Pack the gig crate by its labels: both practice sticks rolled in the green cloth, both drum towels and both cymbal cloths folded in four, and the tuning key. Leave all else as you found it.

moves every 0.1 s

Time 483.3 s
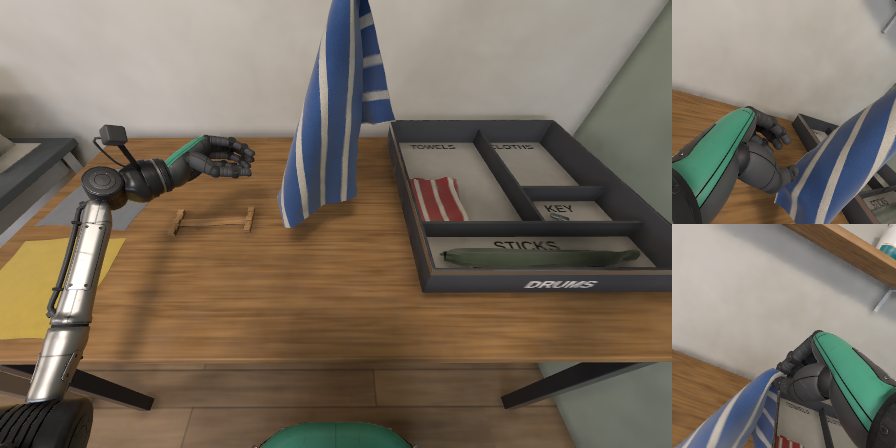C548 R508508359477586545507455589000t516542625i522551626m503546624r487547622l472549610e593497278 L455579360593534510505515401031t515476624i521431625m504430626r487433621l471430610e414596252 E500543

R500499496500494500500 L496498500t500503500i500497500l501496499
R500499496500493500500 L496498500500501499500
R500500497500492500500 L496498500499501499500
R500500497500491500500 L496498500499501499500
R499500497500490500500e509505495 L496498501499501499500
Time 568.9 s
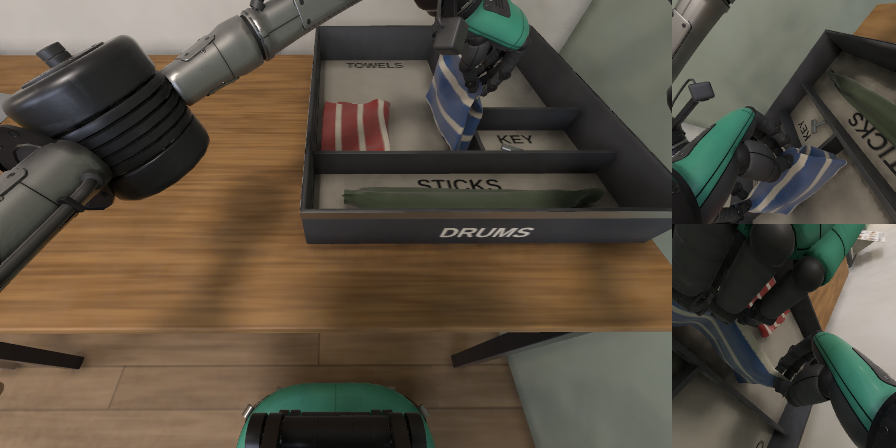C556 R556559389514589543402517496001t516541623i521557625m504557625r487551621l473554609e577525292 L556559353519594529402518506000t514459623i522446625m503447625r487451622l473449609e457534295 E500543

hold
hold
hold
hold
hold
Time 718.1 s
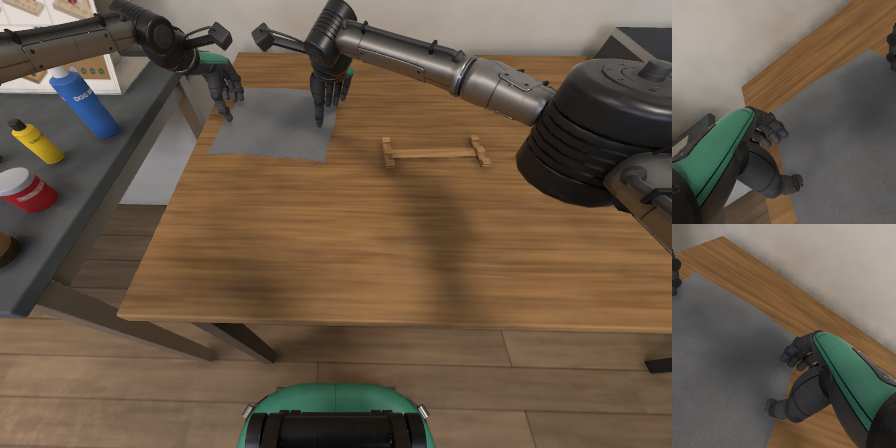C556 R492589383490599504511497599056t515511624i521582626m504582626r488583622l472585609e555538295 L442590388511599502490503401056t515489625i521418625m504418626r487418622l473415610e403529284 E500543

hold
R500500499
hold
hold
R500505500499500498500 L501505501499500502500
R500510500499500497500 L501510501498500503500e508499505
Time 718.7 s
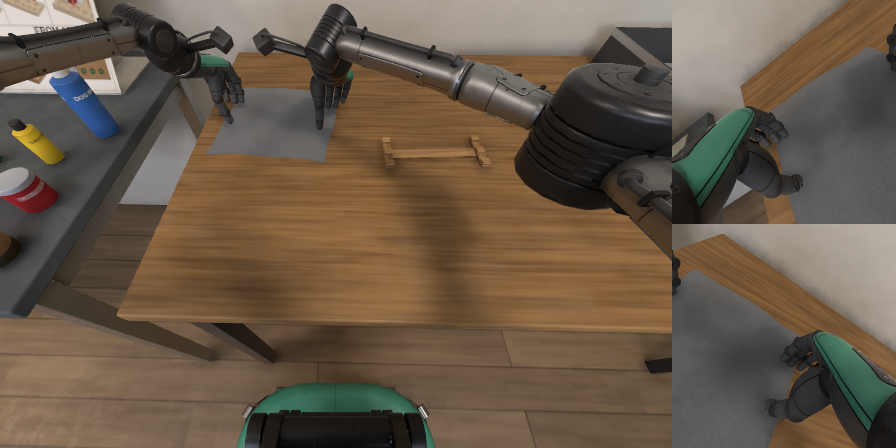C556 R492591383491599504511497599056t515511624i521582626m504582626r488583622l472585609e554538295 L442591388510599502490503401056t515489625i521418625m504418626r487418622l473415610e404530285 E500543

R499511500499500498500 L502511500
R500507500 L501507500499500501500
R500503500 L500504500
R500504500 L500504499
hold
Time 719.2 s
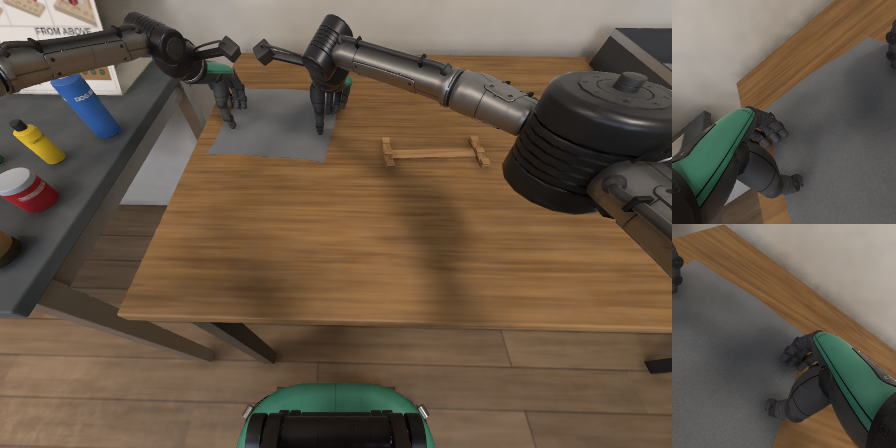C556 R492594383492600503511498599056t515511624i521582626m504582626r488583622l472585609e552539295 L442594388508600500489501401056t515489625i521418625m504418625r487418622l473415610e406530286 E500543

hold
hold
Rt500506500i500495500m500494500r500494500l500495500 Lt500493500i500506500m500506500r500506500l500504500
Rt500512500i500489500m500489500r500489500l500489500 Lt500487500i500511500m500511500r500511500l500510500
Rt500512500i500488500m500488500r500488500l500489500 Lt500487500i500512500m500512500r500512500l500510500
R500504500t500512500i500494500m500490500r500493500l500490500 Lt500492500i500504500r500506500
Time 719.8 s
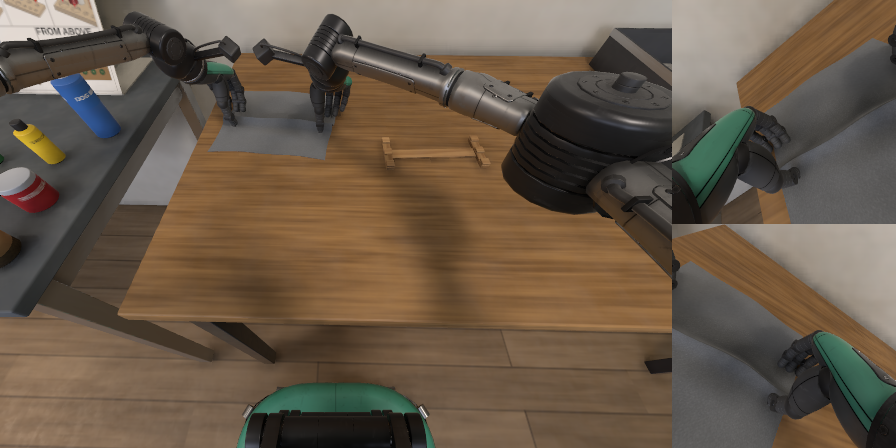C556 R492594383492600503511498599036t515519625i521570626m504571625r488571622l472574609e552540295 L442594388508600500490501401034t515478625i521429625m504429625r487429622l473425610e406530286 E500543

Rt500509500i500495500r500495500l500495500 Lt500495499i500503500m500501500r500505500l500507500
Rt500504500r500496500l500497500 Lt500491498i500505499m500502499r500505500l500507500
Ri500498500l500498500 Lt501489497i500507498m500503499r500505500
Rt501505498i500496499m500498499r500493500l500493500 Li500505499l500503500
Rt501510498i500495499m500496499 Li500503500m500502500r500502500l500502500
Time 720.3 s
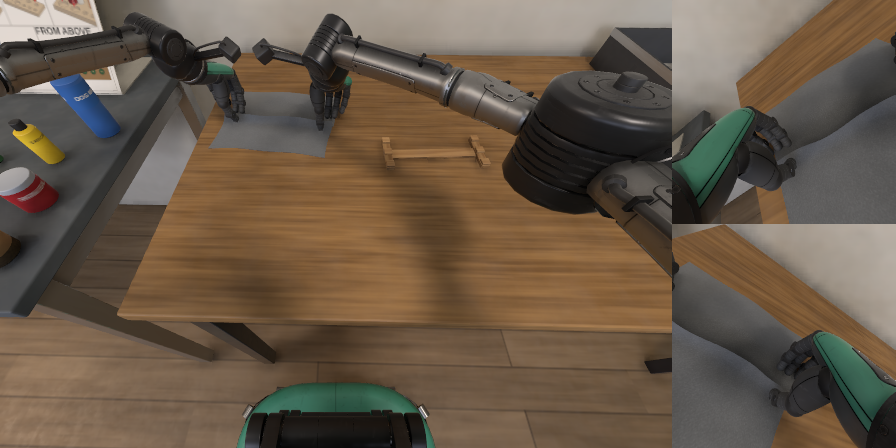C556 R492594383492600503511498599024t515526624i521565625m504566625r487563622l472566609e552539295 L442594388508600500489501401017t516467622i521436624m504432624r487435622l473433610e406530286 E500543

Rt501511497i500494498 Lt500498500r500502500l500502500
Lt500498500i500502500m500502501
Rt500504499m500499500r500499500l500498500 Lr500502500l500502500
Rt500500501i500500501r500499500 Lt500498500i500502500m500502501r500502500l500502500
Rt500499501r500499500 Lt500499500l500502500
Rt500498501m500499501r500498500l500499500 Lt499501501r500502500l500502500
Rr500498500l500498500 Lm500501500r500502500l500502500
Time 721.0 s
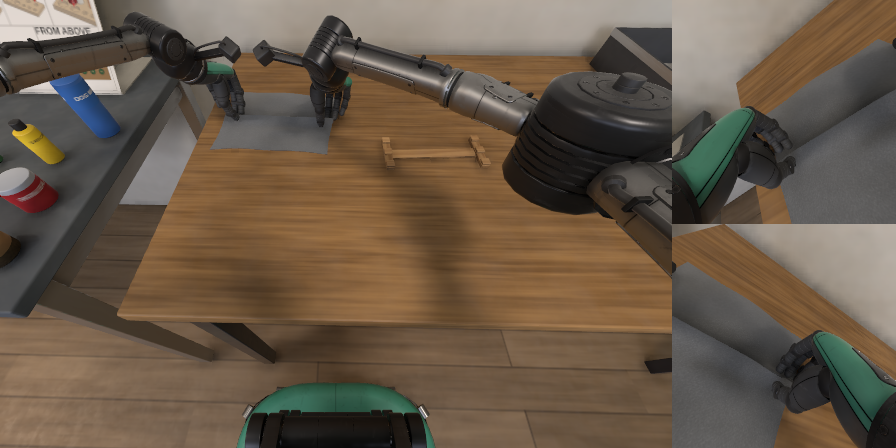C556 R492594383493600504511497599013t516534623i520561625m504562624r488559622l472561609e552540295 L442594388508600501489501401013t516465623i521439624m504436624r487440622l473438610e406530286 E500543

Rt499498501r500498500 Lt499502501
Rt499498501m500499501 Lt500503501i500499501m500501501r500501500l500502500
Rt499497501r500499500 Lm500500501
Rt500498501r500499500l501499500 Lm500500501r500501500
Rt500503499i500497499m500499500r500499500 Lt500496499i500503499m500502500r500502500
Rt500507498i500495499m500498500r500499500l500499500 Lt500493498i500505498m500503500
Rm500498500 Lt500493498l500501500
Rm500498500r500499500l500499500
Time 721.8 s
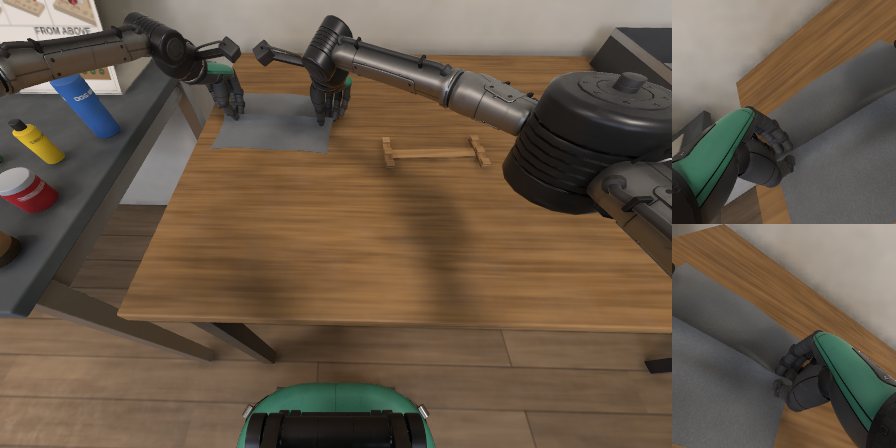C556 R492594383493600503511497599006t516537622i520557624m504559624r488557622l472559609e552540295 L442594388508600500489501401008t516463622i521442624m504438624r487442622l473440610e406530286 E500543

Rt500503500r500499500
Ri500499500r500499500l500499500 Lm500501500
Ri500498500m500499501r500499500l500499500 Li500502500r500501500l500501500
Rt500503499i500497500r500498500l500498500 Lt500497500
Rm500498500
Rt500504499i500497499m500498500r500498500l500498500 Lm500502500
Lt500496499i499503500r500501500l500501500
Lr500502500
Rr500499500l500499500 Lm500503500l500502500
Lt500495499i500504499
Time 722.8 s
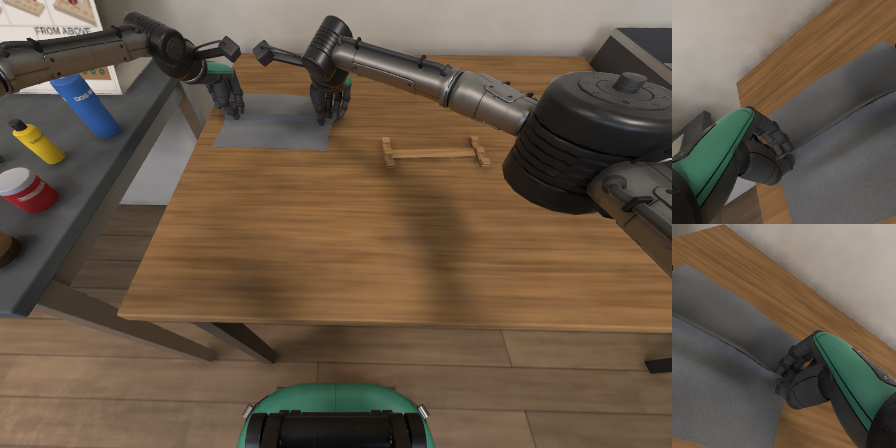C556 R492594383493600503511497599001t516539623i521555624m505556624r488553622l472554609e552540295 L442594388508600501489501401004t516461623i520443625m504440625r487445622l473443610e406530286 E500543

Rt500505499 Lr500502499
Lm500503499l500501500
Ri500496499m500498500 Lt500494498i500504499l500502500
Rr500499500 Lr500501500
Rl500499500
Rt500505498 Li500505499m500503499
Rm500498500r500499500
Lm500504499r500501500
Lt500493498
Lr501502500
Ri500496499 Ll499501500
Li499505498
hold
Rm500498500
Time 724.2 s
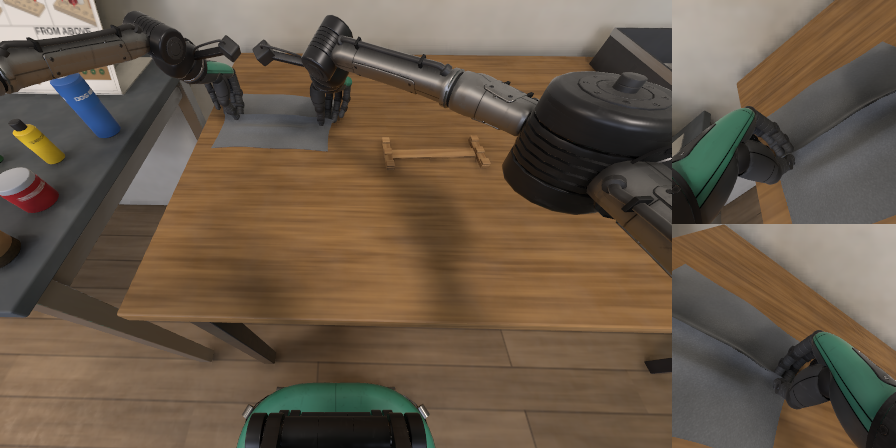C556 R492594383493600504511497599001t516539623i521555625m504555625r487551622l472553609e552540295 L442594388508600501489501401003t516461623i520444625m504442625r488447622l472446610e406530286 E500543

Rt500506498
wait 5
R500501500t501509497i499494498m500498499 L499503500t501490497i500506498m500504499
R500500500t501515494i499491496m500496498 L499502500t501483494i500510497m500506498
Rt502517493i499490496 L499501500t502482493i500510496
R500499500l500499500 Li499511496m501506498r500502500l500501500
Lt502482493m501506498
R500499500m500495498e500496501 L500501500
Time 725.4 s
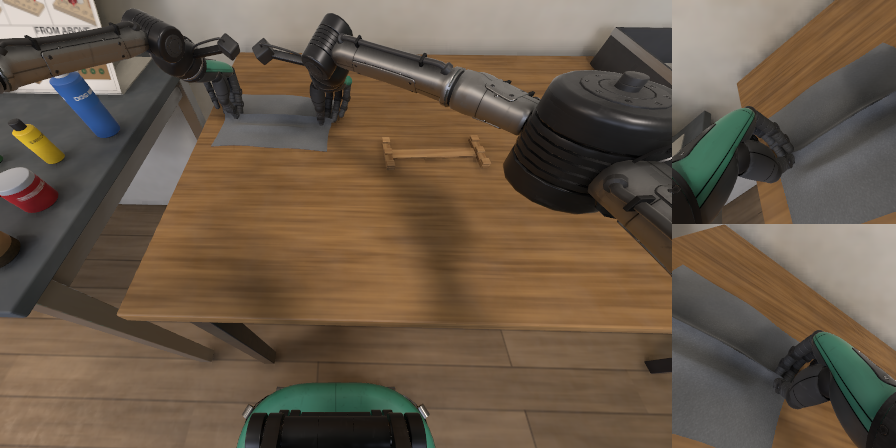C556 R492594383493600503511498599000t516540623i520555625m504555624r487551622l472552609e552539295 L442593388508600500489501401000t516459623i521445625m504444625r488448622l472447610e406530286 E500543

Rr500499500 Li500512495m500506497
Lr500501499l500501500
hold
L500502499
R500500500 Lr500501500
hold
R500498500 L500500500
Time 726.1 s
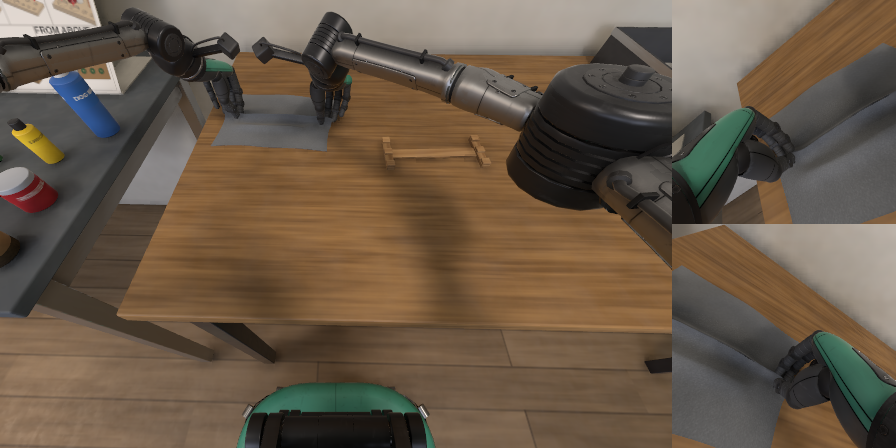C556 R492593383493600503511498599000t516540623i520555625m504554625r487550622l472552609e553538295 L442593388508600500489501401000t516459623i522445625m504444625r488449622l472448610e406529286 E500543

R500495500 L500497500
R500492500 L501493500
R500490500 L501490499
R500489500 L500489499
R500488499 L500488500
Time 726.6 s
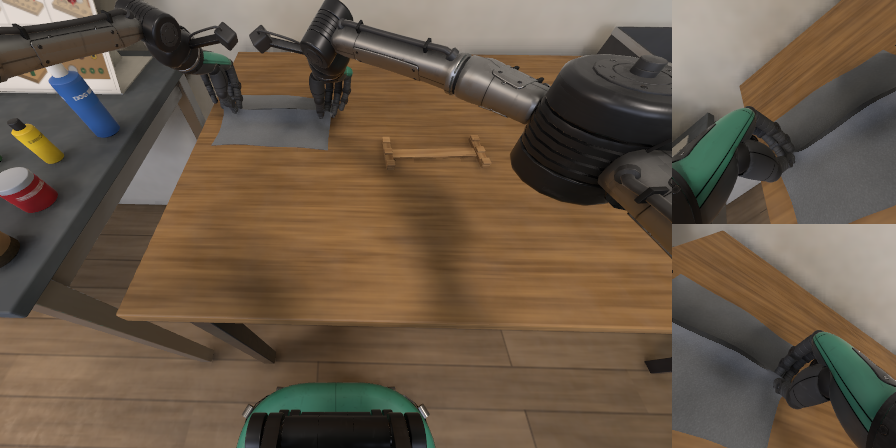C556 R492589383493600503511498599000t516540623i520555625m504554625r487550622l472552609e553537295 L442589388508600500489501401000t516459623i522445625m504444625r488450622l472448610e405528285 E500543

R500491499 L500490500
R500495500
hold
hold
hold
R501493499 L500493500
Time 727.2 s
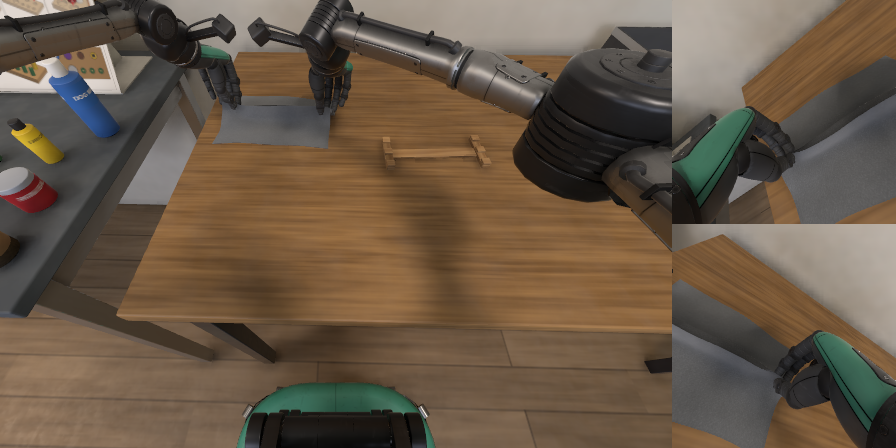C556 R492587383493600503511498599000t516540623i520555625m504554625r487550622l472552609e553536295 L443587388508600500489501401000t516459623i522445625m504444625r488450622l472448610e405527285 E500543

R501486499 L500486500
R501482499 L500481499
R500483499 L500482498
R499483500 L500482499
R499482500 L500482499e500490499
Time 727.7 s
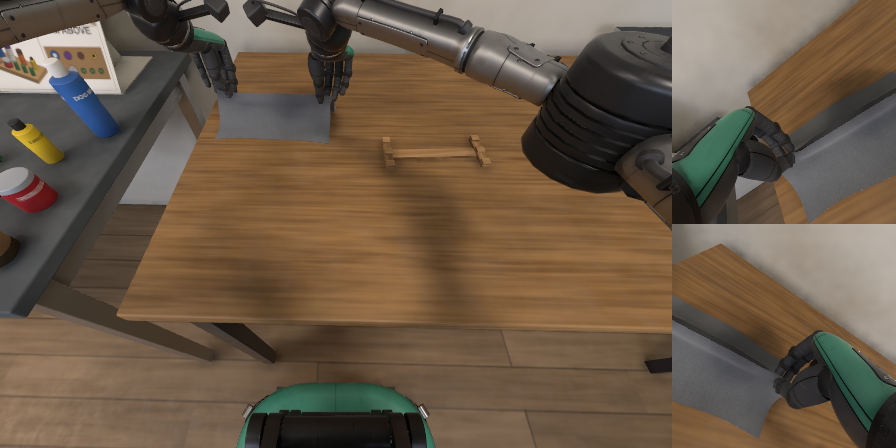C556 R492580382493600503511498599000t516540623i520555625m504554625r487550622l472552609e554533296 L442579388508600500489501401000t516459623i522445625m504444625r488450622l472448610e404525285 E500543

R500482499 L500483499
R500482499 L500483500
R500482500 L500483500
R499482500 L499482500
R500482500 L499482500
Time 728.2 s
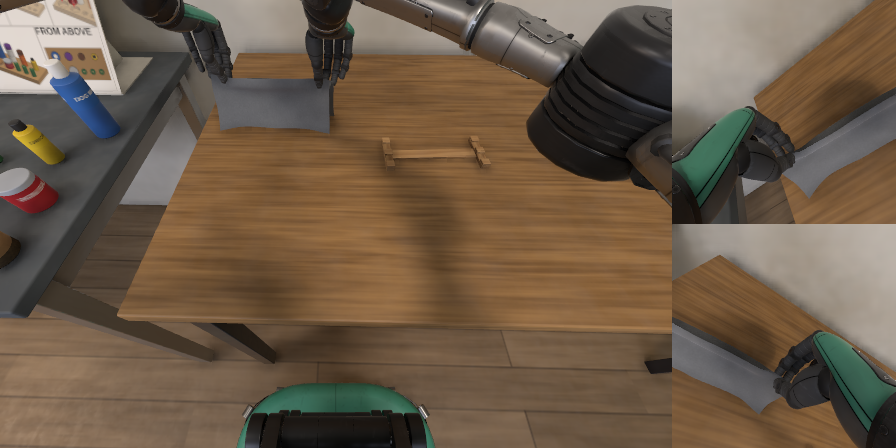C556 R492571383492600503511498599000t516540623i520555625m504554625r487550622l472552609e553529296 L442571388508600500489501401000t516459623i522445625m504444625r488450622l472448610e405521284 E500543

R500484499 L500483500
R500489500 L501489500
hold
L500499500
hold
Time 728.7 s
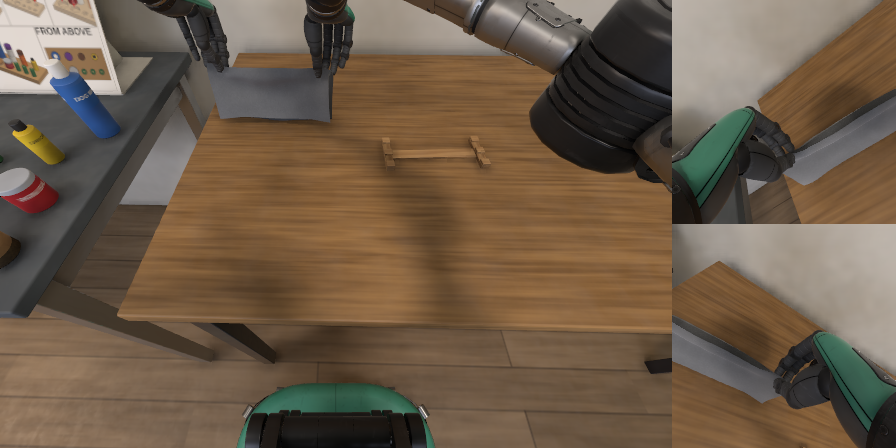C556 R492567383493600503511498599000t516540623i520555625m504554625r487550622l472552609e553527295 L442567388508600500489501401000t516459623i522445625m504444625r488450622l472448610e405520284 E500543

hold
hold
hold
hold
hold
